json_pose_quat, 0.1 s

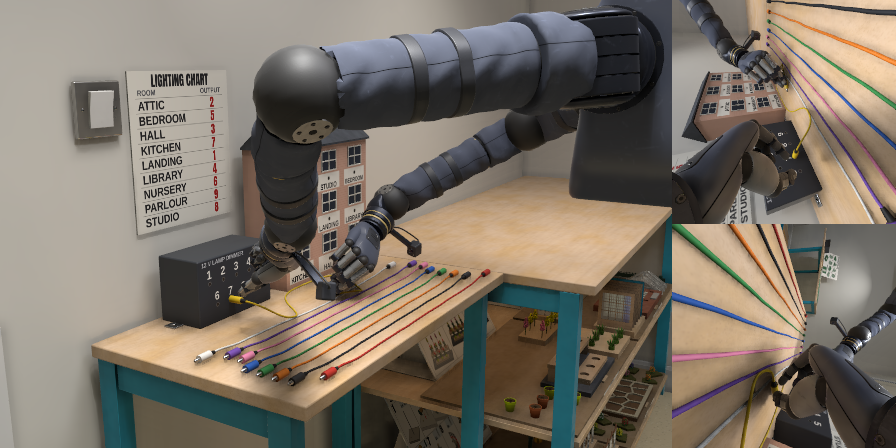R 582 9 800, 53 55 -64, -72 70 0, 2, tips 15 35 124, 16 59 125, 6 44 74, -10 40 66, -22 39 59. L 587 224 855, 76 11 -64, -14 99 1, 7, tips 15 -31 124, 15 -62 126, 6 -44 74, -10 -40 66, -21 -39 59. Base. Camera -183 1057 1199, 57 -79 -21, -81 -58 -1
{"right": {"position": [0.582, 0.009, 0.800], "rotation": [0.389, -0.352, 0.835, 0.164], "gripper": 0.002, "thumb": [0.015, 0.035, 0.124], "index": [0.016, 0.059, 0.125], "middle": [0.006, 0.044, 0.074], "ring": [-0.010, 0.040, 0.066], "little": [-0.022, 0.039, 0.059]}, "left": {"position": [0.587, 0.224, 0.855], "rotation": [0.425, -0.063, 0.902, 0.033], "gripper": 0.007, "thumb": [0.015, -0.031, 0.124], "index": [0.015, -0.062, 0.126], "middle": [0.006, -0.044, 0.074], "ring": [-0.010, -0.040, 0.066], "little": [-0.021, -0.039, 0.059]}, "base": [0.000, 0.000, 0.000]}

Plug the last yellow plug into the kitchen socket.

{"right": {"position": [0.582, 0.009, 0.793], "gripper": 0.005, "thumb": [0.015, 0.032, 0.125], "index": [0.016, 0.061, 0.126], "middle": [0.005, 0.044, 0.074], "little": [-0.021, 0.039, 0.060]}, "left": {"index": [0.015, -0.063, 0.126], "middle": [0.006, -0.044, 0.073], "little": [-0.021, -0.040, 0.059]}}
